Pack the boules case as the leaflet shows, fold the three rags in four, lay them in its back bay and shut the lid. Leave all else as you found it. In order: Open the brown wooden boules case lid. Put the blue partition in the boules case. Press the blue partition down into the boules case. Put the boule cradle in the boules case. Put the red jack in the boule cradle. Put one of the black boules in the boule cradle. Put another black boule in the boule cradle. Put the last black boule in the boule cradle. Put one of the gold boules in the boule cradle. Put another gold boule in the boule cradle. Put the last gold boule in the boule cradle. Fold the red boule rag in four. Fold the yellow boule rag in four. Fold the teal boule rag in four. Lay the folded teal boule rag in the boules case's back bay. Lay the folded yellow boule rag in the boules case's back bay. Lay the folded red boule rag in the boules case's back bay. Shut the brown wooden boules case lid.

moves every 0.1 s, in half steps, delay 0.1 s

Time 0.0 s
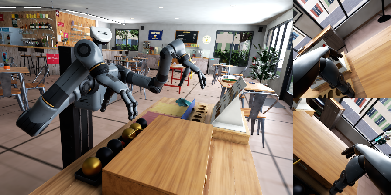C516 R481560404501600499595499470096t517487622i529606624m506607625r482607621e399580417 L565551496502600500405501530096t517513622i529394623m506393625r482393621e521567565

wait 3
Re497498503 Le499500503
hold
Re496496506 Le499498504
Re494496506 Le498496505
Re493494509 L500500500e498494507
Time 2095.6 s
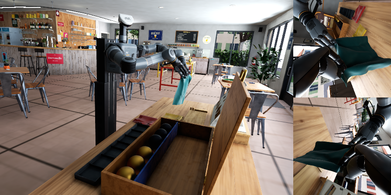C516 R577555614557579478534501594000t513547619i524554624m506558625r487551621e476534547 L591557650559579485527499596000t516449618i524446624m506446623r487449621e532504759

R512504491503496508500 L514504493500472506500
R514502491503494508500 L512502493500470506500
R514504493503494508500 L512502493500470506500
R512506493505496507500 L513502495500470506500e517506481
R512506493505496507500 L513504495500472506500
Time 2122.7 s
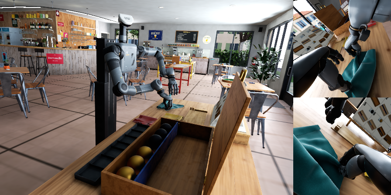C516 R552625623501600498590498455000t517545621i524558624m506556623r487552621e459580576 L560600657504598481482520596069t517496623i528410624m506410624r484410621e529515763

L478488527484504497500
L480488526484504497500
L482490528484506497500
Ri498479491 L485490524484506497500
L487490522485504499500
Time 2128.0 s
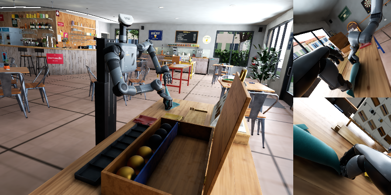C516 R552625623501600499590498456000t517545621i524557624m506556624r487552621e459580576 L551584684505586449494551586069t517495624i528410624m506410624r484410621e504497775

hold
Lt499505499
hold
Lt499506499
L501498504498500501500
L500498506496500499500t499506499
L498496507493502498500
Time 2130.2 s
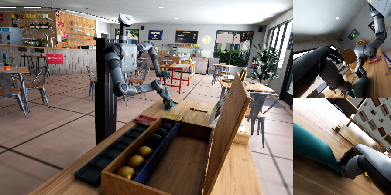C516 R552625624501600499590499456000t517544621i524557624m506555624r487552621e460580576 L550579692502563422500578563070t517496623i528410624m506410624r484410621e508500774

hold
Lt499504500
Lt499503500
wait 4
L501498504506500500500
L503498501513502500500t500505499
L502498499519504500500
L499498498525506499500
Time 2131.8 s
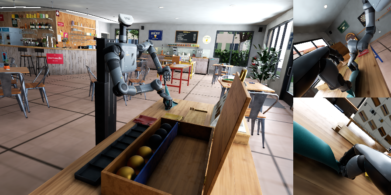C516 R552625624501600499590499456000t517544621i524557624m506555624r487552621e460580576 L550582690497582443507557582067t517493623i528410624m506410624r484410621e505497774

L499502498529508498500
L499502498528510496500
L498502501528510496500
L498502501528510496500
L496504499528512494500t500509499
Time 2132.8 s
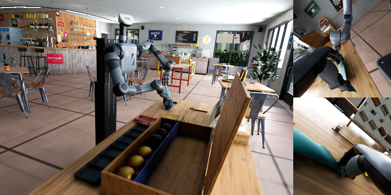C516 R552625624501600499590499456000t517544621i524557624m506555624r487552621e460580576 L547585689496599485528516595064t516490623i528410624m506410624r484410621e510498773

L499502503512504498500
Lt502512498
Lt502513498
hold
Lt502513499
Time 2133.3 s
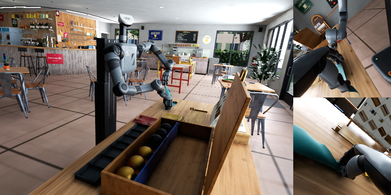C516 R552625624501600499590499456000t517544621i524557624m506555624r487552621e460580576 L547586689497599490531510595066t516492622i528410624m506410624r484410621e511498772

Lt502513499
Lt502514498
Lt502514498
Lt502515498
hold
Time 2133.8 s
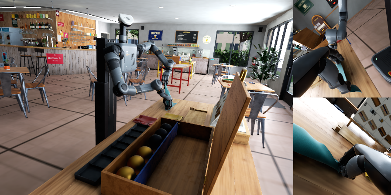C516 R552625624501600499590499456000t517544621i524557624m506555624r487552621e460580576 L547586689497599490531510595068t517495621i528410624m506410624r484410621e511498772

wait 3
R499498492 L503494503502498499500t502513498
R502488495497500499500 L506488500500498500500
R505474496496496495500 L510482498498498501500
R504462499494494494500 L514480497498496501500
R504454501494494494500r500499500 L518478496496496499500
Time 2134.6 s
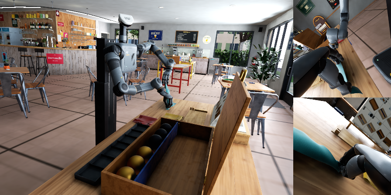C516 R553619625504600498591495459000t517545621i524557624m506555624r487552621e460579576 L549584688496599488530513595071t518498621i528410624m506410624r484410621e511498772

R505450502495494491500 L521476493496496499500
R508448504495494491500 L518478491496498501500
R508448504495494491500e516488490 L518476491496498501500
R508444505495494491500e520486491 L521472494494498502500t500506499
R508440505495494491500 L524466496494496502500t499505499
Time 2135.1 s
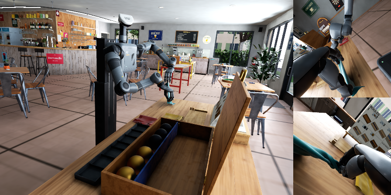C516 R555605626512599494592486464000t517545621i524557625m506555624r487551621e464577574 L554577686495598483527518595077t519504620i528410624m506410624r484410621e512498772

R511436507494492489500 L527460499492498503500
R512436509494492489500 L529456504492498501500t498503499
R512434509491492488500 L531454508492498501500t498503500
R510434509491492488500e525482493 L531452508492496501500t498502500
R509432507493492488500 L531450510491496503500
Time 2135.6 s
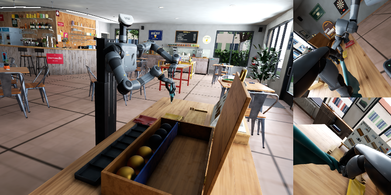C516 R559588629523597489593475472000t517545621i524557625m506555624r487551621e469573573 L562566687494597475525525594079t516506620i528410624m506410624r484410621e511497772

R508432505493492488500 L531450510492498503500
R510434505493492488500 L530452513492498503500t500501500
R511436507491492488500 L528452513492498501500
R509438507492494490500e529480498 L524450513492498501500t500501500
R507438508494496489500e529478498 L522448513492500501500t500501500
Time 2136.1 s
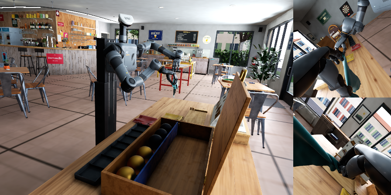C516 R562570630534593484591463481000t517545621i524557625m506555624r487551621e476569572 L570552690493594468522533592078t516505620i528410624m506410624r484410621e511496771

R506438506494496489500 L523446515492500503500t500501500
R506438506492494490500 L524446515492500503500t500501500
R506442506493494492500 L523448515492500503500t500501500
R508446505495496491500 L521450518492500503500t500501500
R508452504495496491500 L519458517494500500500t500501500
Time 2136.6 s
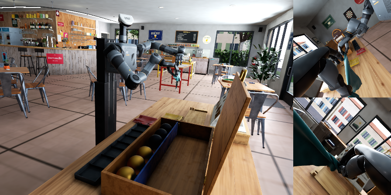C516 R564554632543588481588455487000t517545621i524557625m506555624r487551621e483564573 L576538694491591460522541589077t516503621i528410624m506410624r484410621e513496771

R505460502495496493500 L513468512496500501500t500501500
R504472501496498495500 L507476508498500501500
R502482499e509488495 L506484504498500501500t500501499
L503492503
Lt500502500
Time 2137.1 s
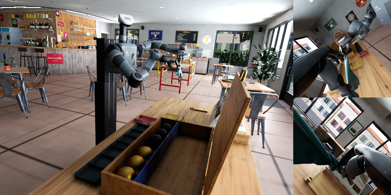C516 R565547632546586479587451490000t517545621i524557625m506555624r487551621e486560573 L578532696490590458521543588074t516500621i528410624m506410624r484410621e513496770

R500500500500498500500
Lt500502500
hold
hold
Lt500502500
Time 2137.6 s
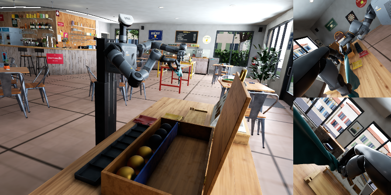C516 R565547633546586480587451491000t517545621i524557625m506555624r487551621e485560572 L578532696490590458521543588073t516500621i528410624m506410624r484410621e513496770

hold
Lt500502500
Lt500502500
hold
Lt500502500
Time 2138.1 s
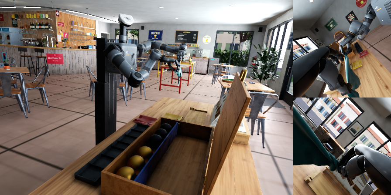C516 R565547633546586480587451491000t517545621i524557625m506555624r487551621e485560572 L578532696490590458521543588072t517499622i528410624m506410624r484410621e513496770

hold
hold
hold
Lt500502500
hold
hold
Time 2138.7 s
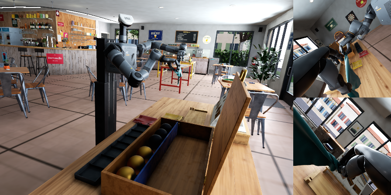C516 R565547633546586480587451491000t517545621i524557625m506555624r487551621e485560572 L578532696490590458521543588071t517498622i528410624m506410624r484410621e513496770

hold
hold
Lt500502500
hold
hold
Lt500502500
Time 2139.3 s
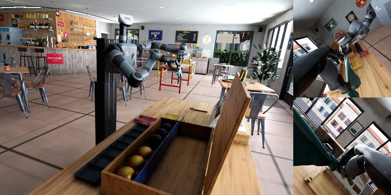C516 R565547633546586480587451491000t517545621i524557625m506555624r487551621e485560572 L578532696490590458521543588070t517497623i528410624m506410624r484410621e513496770

hold
Lt500502500
Le503506501
Lt499501499
Le499512504
Lt500501500
Le501514504
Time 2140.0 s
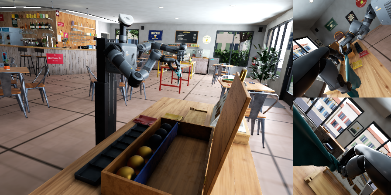C516 R565547633546586480587451491000t517545621i524557625m506555624r487551621e485560572 L578532696490590458521543588069t517495622i528410624m506410624r484410621e513498771

hold
Le501518504
Lt500501500
Le501520504
Le505524502
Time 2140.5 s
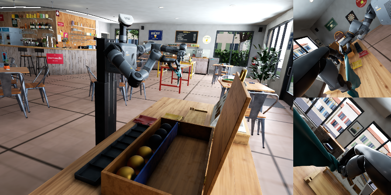C516 R565547632546586480587451491000t517545621i524557625m506555624r487551621e485560572 L578532695490590458521543588068t517494623i528410624m506410624r484410621e514502771

Le504534505
L502500499500496500500
L506502500500492500500
L508504499502486499500
L513506500504478499500
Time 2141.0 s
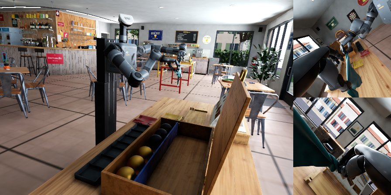C516 R565547633546586480587451491000t517545621i524557625m506555624r487551621e485560572 L579533695493590458516543589067t517494623i528410624m506410624r484410621e513504773

L515508501504472499500
L516508503502472499500
L516512503503472501500t499503500
L517512500504470501500
L517512500504470499500
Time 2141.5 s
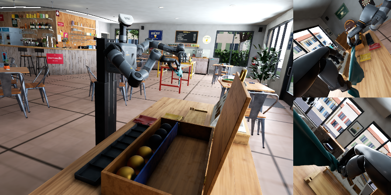C516 R565547633546586479587451491000t517545621i524557625m506555624r487551621e485560572 L584536695503592460492540591068t517494623i528410624m506410624r484410621e506490771

L516512503504470499500
L516514503502470499500t499503500
L516514503503470501500t499503501
L518514504504470501500
L518514504504470501500t499504500
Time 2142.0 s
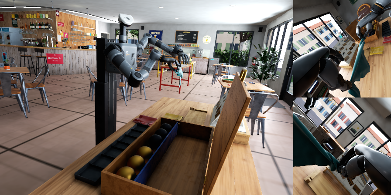C516 R565547633546586479587451491000t517545621i524557625m506555624r487551621e485560572 L589539695513593465468538587068t518494624i528410624m506410624r484410621e501481768

L516516503504470501500
L516514503504470501500t498505499
L518514502504470501500
L518514502504472501500
L516516503503472503500t497505500
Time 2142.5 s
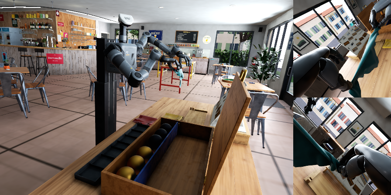C516 R565547633546586480587451491000t517545621i524557625m506555624r487551621e485560572 L594544696520594473444534576069t518495623i528410624m506410624r484410621e500478767

L517516505503470503500
L517514505504470501500t496504500
L517514507504472501500
L518514508503472501500t496503499
L519514510503472503500
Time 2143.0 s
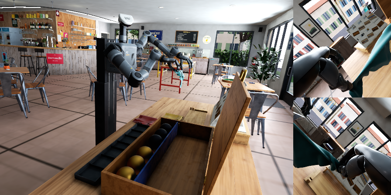C516 R565547633547586480587451491000t517545621i524558625m506555624r487551621e485560572 L599548697524595481425531558071t518497624i528410624m506410624r484410621e501476765

Ri498478490 L517514511503470503500
L514516510503472501500t495502499
L516514509503472501500
L519514510503472503500
L517516513503472501500
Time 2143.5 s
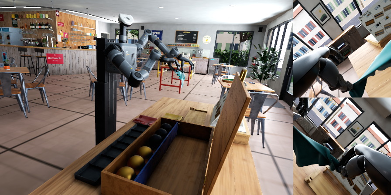C516 R565547633547586480587451491000t517545621i524558625m506555624r487551621e486560573 L604552700525596489411527536072t518498623i528410624m506410624r484410621e504472759

L519516517502472499500t495500499
Rt505527485 L515512518502476499500
L513510519502480499500t494499500
L510508516502486499500t493498500
L507506512502490499500
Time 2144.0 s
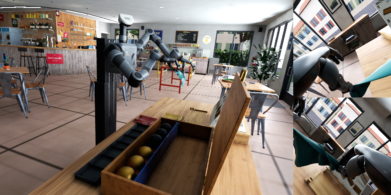C516 R565547633547586480587451491000t517545621i524558625m506555624r487551621e486560573 L608555703526596495405526517073t519500623i528410624m506410624r484410621e507471756

Rm500491495 L506502511t492496500
Lt492495500
hold
Lt491494500
hold
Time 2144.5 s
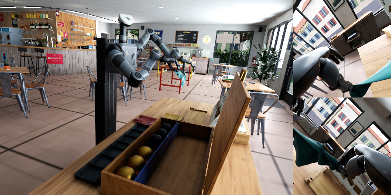C516 R565547633547586480587451491000t517545621i524558625m506555624r487551621e486560573 L608555704526596496405526514072t519498624i528410624m506410624r484410621e508471756

Lt490495500
hold
Lt490495499
hold
Lt490496499
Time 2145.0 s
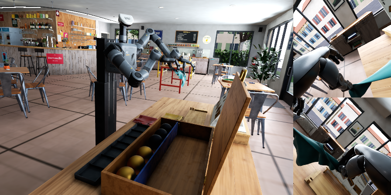C516 R565547633547586480587451491000t517546621i525558625m506555624r487551621e486560573 L608555704526596496405526514069t518496624i528410624m506410624r484410621e508471756

Rt504527485
hold
hold
Lt490497499
hold
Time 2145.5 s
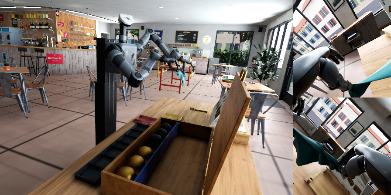C516 R565547633547586480587451491000t517546621i525559625m506555624r487551621e486560573 L608555704526596496405526514070t517496624i528410624m506410624r484410621e508471756

hold
hold
hold
hold
hold
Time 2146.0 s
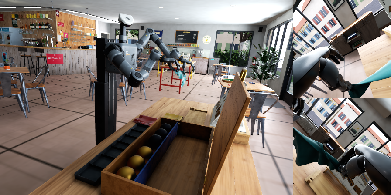C516 R565547633547586480587451491000t517546621i525559625m506555624r487551621e486560573 L608555704526596496404526514070t517497624i528410624m506410624r484410621e508471756

hold
L503498508499504498500
L501492508496506499500
L502484510490508502500
L502476512485510501500
L502474512485512501500
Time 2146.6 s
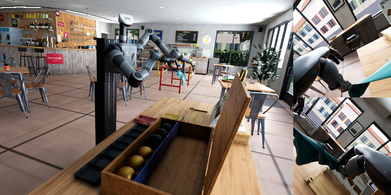C516 R565547633547586480587451491000t517546621i525559625m506555624r487551621e486560573 L608553704525596489405526515070t517496624i528410624m506410624r484410621e505472759

L504472511484512502500
L504470511484512502500
L504470511481512500500
L502470510481512500500t491497499
L500470511484514502500
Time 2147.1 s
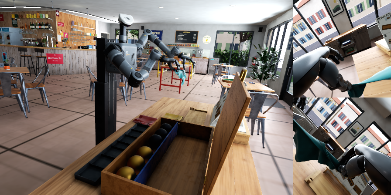C516 R565547633547586480587451491000t517546621i525559625m506555624r487551621e486560573 L608545705521593470406527519070t516496624i528410624m506410624r484410621e500473763

L500470511484514502500
L500470511481512500500
L500470511480510499500t492498499
L500472513480510499500
L500472513481512500500t492499499
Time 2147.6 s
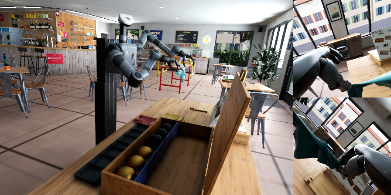C516 R565547633547586480587451491000t518546621i525559625m506555624r487551621e486560573 L607537706517586452407530522069t516495624i528410624m506410624r484410621e498475765

L502470510483512500500
L501472508483510500500
L501474508485510499500
L502480512487508500500t492499499
L504482516489506500500
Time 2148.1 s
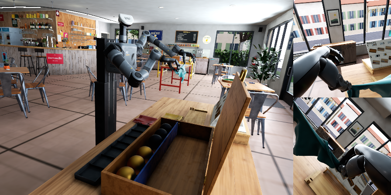C516 R565547633547586480587451491000t518546621i525559625m506555624r487551621e486560573 L606530706512577438409533524069t516496624i528410624m506410624r484410621e498477767

L506486521492504501500t493500499
L507488525492504501500
L509492524
L508492523498502501500
Rm500491496 L506492517
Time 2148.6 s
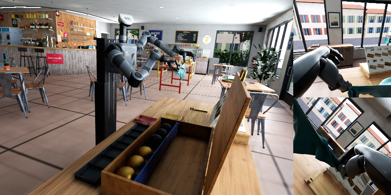C516 R565547634547586481587451491000t519547620i525560625m506555624r487551621e486560573 L607528709510572431409534522071t517497623i528410624m506410624r484410621e499478767

hold
hold
Ri498475489
hold
Lt491498499
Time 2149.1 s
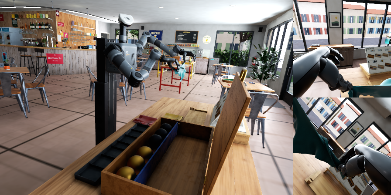C516 R565547634547586481586451491000t519547620i525560626m506554624r487551621e486560573 L608527710510571431408533522071t518497623i528410624m506410624r484410621e499478767

hold
hold
L503498508499502503500t490497499
L502502506496502508500
L503508503494502513500
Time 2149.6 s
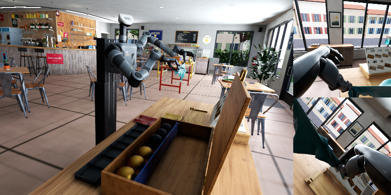C516 R565547634547586481586451491000t519547620i525560626m506554624r487551621e486560573 L608528709508570429407531521070t517497623i528410624m506410624r484410621e499478767

L504512499489502517500t490497500
L503514497486500520500
L503514497486500520500
L502512493486500520500t494498499
L499514492487500522500t496499499
